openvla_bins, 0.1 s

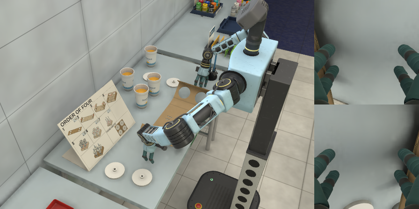R 282 -119 2058, -16 90 41, -44 30 -85, 88, tips 19 -52 131, 19 52 131, -19 52 131, -19 -52 131. L -17 247 1641, 15 52 84, -45 79 -41, 88, tips 19 52 131, 19 -52 131, -19 -52 131, -19 52 131. Base. Camera 1325, 0 -75 -66

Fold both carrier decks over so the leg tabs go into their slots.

123 129 117 120 125 131 200 128 128 128 128 128 128 128 128 128 128 128 128 133 117 131 136 131 125 199 128 128 128 128 128 128 128 128 128 128 128 128 128 128 128
